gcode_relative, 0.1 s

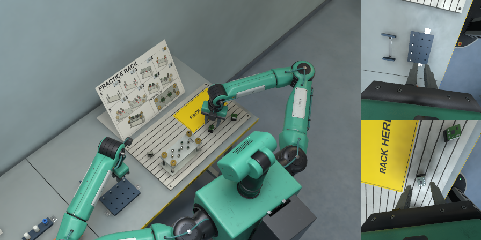R 469 -208 66, 0 0 -100, -80 -60 0, 44. L 424 316 181, 0 0 -100, -98 -18 1, 16. Base. Camera -268 593 1616, 44 -36 -82, -59 -81 4

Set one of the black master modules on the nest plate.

T1 G91 G1 X0.0 Y-0.3 Z-4.3 A-0.1 B0.0 C-0.2 S43.9
